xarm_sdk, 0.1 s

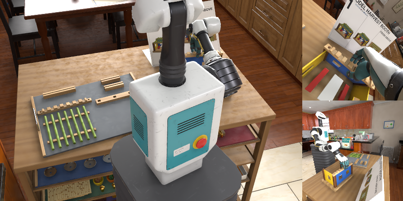R 585 -531 161, 0 2 -100, 97 -24 0, 35, tips 15 22 125, 21 72 125, 4 71 125, -13 72 122, -27 74 110. Base. Camera -593 379 1076, 67 -37 -64, -50 -87 -2
arm.set_servo_cartesian([584.8, -531.2, 161.0, -179.8, -1.2, 76.1])
arm.set_gripper_position(307)
arm.move_thumb(15.0, 21.8, 124.5)
arm.move_index(21.3, 71.7, 125.2)
arm.move_middle(3.9, 71.4, 125.2)
arm.move_ring(-12.7, 71.5, 121.8)
arm.move_little(-27.5, 74.2, 109.7)
base.move(0.0, 0.0, 0.0)

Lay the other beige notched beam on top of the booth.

arm.set_servo_cartesian([581.8, -530.2, 180.7, -179.8, -1.2, 76.1])
arm.set_gripper_position(304)
arm.move_thumb(14.9, 22.0, 124.5)
arm.move_index(21.4, 71.7, 125.2)
arm.move_middle(4.0, 72.0, 125.1)
arm.move_ring(-12.6, 71.7, 121.8)
arm.move_little(-27.5, 74.4, 109.7)
